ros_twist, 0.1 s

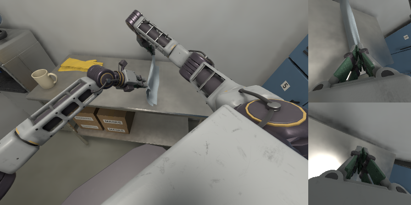R 733 -532 927, 5 -50 -86, -66 -67 35, 2. L 509 -305 931, 8 -79 -60, -54 -54 64, 1. Camera 88 -50 1370, 50 -39 -77, -61 -79 0

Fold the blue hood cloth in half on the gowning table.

right_twist: {linear: {x: 0.042, y: 0.050, z: -0.042}, angular: {x: 0.00, y: 0.00, z: 0.00}}
right_gripper: {position: 0.000}
left_twist: {linear: {x: 0.057, y: 0.066, z: -0.060}, angular: {x: 0.00, y: 0.00, z: 0.00}}
left_gripper: {position: 0.001}
